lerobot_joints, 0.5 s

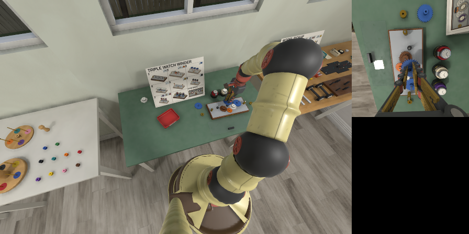R joints 25 18 32 87 0 42 56, 557 -248 113, 0 0 -100, 99 14 0, 13. Torso joints 254. Base. Camera 42 182 887, 47 -4 -88, -9 -100 0
{"j1.pos": 25.3, "j2.pos": 17.8, "j3.pos": 32.5, "j4.pos": 87.1, "j5.pos": 0.1, "j6.pos": 42.4, "j7.pos": 56.4, "grip.pos": 10, "t1.pos": 253.8, "forward.pos": 0.0, "left.pos": 0.0, "turn_left.pos": 0.0}

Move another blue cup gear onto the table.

{"j1.pos": 17.1, "j2.pos": 13.2, "j3.pos": 34.3, "j4.pos": 92.5, "j5.pos": 0.2, "j6.pos": 39.9, "j7.pos": 64.4, "grip.pos": 7, "t1.pos": 253.8, "forward.pos": 0.0, "left.pos": 0.0, "turn_left.pos": 0.0}
